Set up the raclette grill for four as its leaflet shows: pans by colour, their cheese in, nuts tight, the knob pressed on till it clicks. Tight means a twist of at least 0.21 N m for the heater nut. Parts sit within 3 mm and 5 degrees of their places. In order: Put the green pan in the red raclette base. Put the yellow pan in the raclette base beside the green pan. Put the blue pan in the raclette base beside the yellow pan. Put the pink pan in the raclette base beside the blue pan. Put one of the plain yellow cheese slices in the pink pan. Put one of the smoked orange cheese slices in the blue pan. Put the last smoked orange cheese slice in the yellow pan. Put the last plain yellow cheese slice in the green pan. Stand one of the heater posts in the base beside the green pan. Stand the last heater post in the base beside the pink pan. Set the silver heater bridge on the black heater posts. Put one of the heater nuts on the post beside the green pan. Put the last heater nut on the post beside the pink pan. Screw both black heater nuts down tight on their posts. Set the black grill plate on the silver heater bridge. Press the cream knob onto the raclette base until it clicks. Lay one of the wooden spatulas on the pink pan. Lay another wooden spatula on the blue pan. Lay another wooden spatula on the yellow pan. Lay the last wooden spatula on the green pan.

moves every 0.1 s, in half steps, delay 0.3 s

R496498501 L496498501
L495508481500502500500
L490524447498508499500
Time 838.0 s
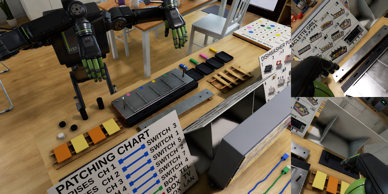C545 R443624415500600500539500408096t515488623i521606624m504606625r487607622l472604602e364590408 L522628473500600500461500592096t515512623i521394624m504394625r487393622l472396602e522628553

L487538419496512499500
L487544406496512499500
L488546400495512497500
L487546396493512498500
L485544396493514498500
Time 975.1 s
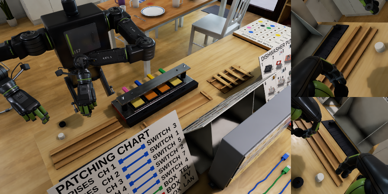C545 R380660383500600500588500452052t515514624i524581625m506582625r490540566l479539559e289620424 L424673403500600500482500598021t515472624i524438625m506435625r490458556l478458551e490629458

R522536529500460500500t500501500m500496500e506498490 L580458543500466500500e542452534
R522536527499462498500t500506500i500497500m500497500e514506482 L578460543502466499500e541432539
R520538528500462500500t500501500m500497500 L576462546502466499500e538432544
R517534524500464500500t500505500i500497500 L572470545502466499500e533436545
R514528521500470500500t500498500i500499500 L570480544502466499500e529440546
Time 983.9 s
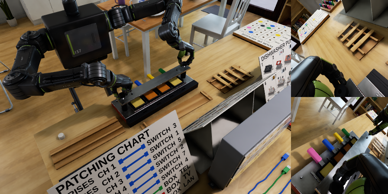C545 R463658412500600500562500579021t515528624i524565626m505564625r489543556l478541551e376619389 L540660468500600500409500458021t515473624i524439624m506437625r490457556l478458551e526605534

Rt502515496i499490497m501494498
R496500501t502516495i498489496m500493497 Lt501482495
Rt502517495i498488497m500492497 Lt501481495i499504499
R498504499t503518495 L495502503t501480494i499505499m500508497
R498506499t503519494i498488496m500492497 L493506506
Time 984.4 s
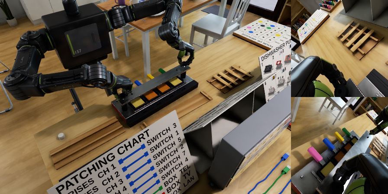C545 R463659411500600500561500579021t515528624i524565626m506565625r489543556l478541551e376619389 L540660468500600500409500458021t515473624i524439624m506437625r490457556l478458551e526605534

R498506501 L493506506m499509496
R496502501498508499500 L495504503500506500500
R496500501498544501500e469480494 L495502503500542500500
R496500501500580500500e446458492 L495500505500580500500
R494498502499590498500 L495500505500590500500t498482495i498507498
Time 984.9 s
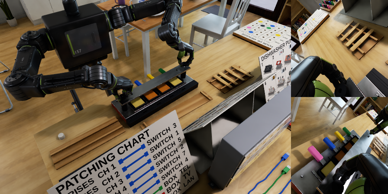C545 R463661411500600501561500579021t515529624i525565626m506564625r489543556l478541551e376620389 L540660469500600500409500458020t517472624i524438625m507436625r490457556l478458551e526605534

R494500502499584498500e468442502 L495500505500584500500
R496500501500578500500t505518495 L497500505500578500500
R496500501500578500500 L497500505500578500500
R497500503500578500500e512482505 L497500505499578498500t495483494i499509497
R497500503500580500500 L499500504500580500500
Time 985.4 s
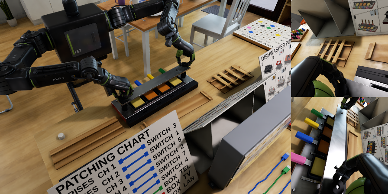C545 R463661412500600500596500529020t513529624i525565625m506565625r489543556l478541551e366610388 L539661468500600500402500517020t518471624i524437625m506436625r490457556l478458551e524612550

R496500501500586500500 L499500504500586500500
R496500501500590500500 L500500506500590500500
R496500501500592500500 L500500506498590501500
R496500501500592500500e576480527 L501500504498590501500
R496500501498592501500 L501500504499592498500
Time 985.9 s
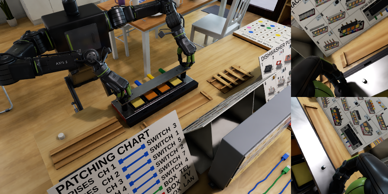C545 R463661412500600500590500457020t515529624i525565625m506564625r489543556l478541551e371602390 L539661468499600500439499579020t516471624i524437625m506435625r490457556l478458551e518621564

R498502501499592502500 L501500504499594498500
R498502501501596502500t503513496i498489497m500496498e581500541 L501500502500596500500
R498500501500602500500t503515496i498489497m500495498e579494547 L501500502500602500500e527458429
R498500501500606500500t503518495i497488497m500494498e573498549 L501500502500608500500
R498500501501606502500t504520494i497488496 L500500500500608500500
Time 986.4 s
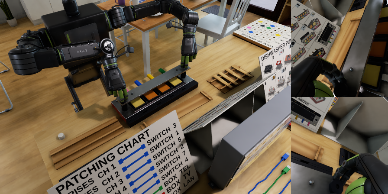C545 R463661412501600500528500404020t515529624i525565625m506563624r489543556l478541551e390599397 L539661469500600500519500598020t515470623i524436625m506434625r490457556l478458551e520619562

R496500501501590502500t503513497i498492498m500496499 L499500498500590500500t499490497i499506498m500508497
R498500501500538500500t501503499i500498499m500499499 L499500498500538500500t500498500i500501500m500502500
R499500502500488500500t500499500i501502500m500502500 L498498499500490500500t500501500i500498500m500498500
R499498502500466500500t500497500i501504500m500504500 L496498501500468500500t500503500i500496500m500496500
R499498502500462500500t500494500i500507500m500507500r500500501l500500501 L498498501500462500500t500506500i500491500m500493500r500500501l500500501
